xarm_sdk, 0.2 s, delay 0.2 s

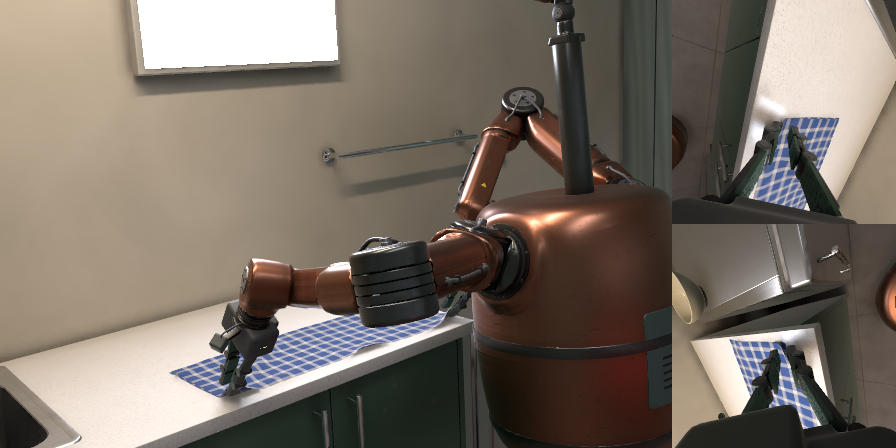R 418 -66 949, 57 0 -82, -82 0 -57, 16. L 417 545 950, 57 0 -82, 82 0 57, 16. Camera -757 1188 1494, 77 -61 -19, -63 -78 -7
right.set_servo_cartesian([417.9, -66.5, 948.6, -145.2, 0.0, -89.8])
right.set_gripper_position(101)
left.set_servo_cartesian([417.1, 545.0, 949.6, 145.3, 0.1, 90.1])
left.set_gripper_position(101)

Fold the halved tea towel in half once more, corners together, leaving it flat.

right.set_servo_cartesian([410.5, -78.7, 955.3, -145.1, -0.1, -89.8])
right.set_gripper_position(212)
left.set_servo_cartesian([410.1, 557.0, 955.2, 145.3, 0.1, 90.2])
left.set_gripper_position(209)
